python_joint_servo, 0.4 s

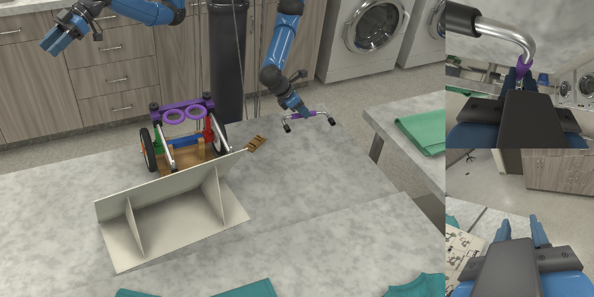R joints 48 -4 129 0 -60 0, 412 -581 415, 61 -67 -42, -74 -67 0, 40. L joints -23 -3 80 -36 -96 -56, 364 235 79, -4 65 -76, -99 -13 -6, 18. Torso joints 837. Base. Camera 1582 -189 1062, -73 7 -68, 10 100 0
right.servo_j([0.830, -0.073, 2.259, -0.008, -1.054, 0.007])
right.gripper.move(0.040)
left.servo_j([-0.402, -0.058, 1.403, -0.622, -1.679, -0.974])
left.gripper.move(0.018)
torso.move(0.837)
base.move(0.000, 0.000, 0.000)

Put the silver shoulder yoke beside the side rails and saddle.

left.servo_j([-0.415, -0.041, 1.417, -0.672, -1.634, -1.030])
left.gripper.move(0.009)
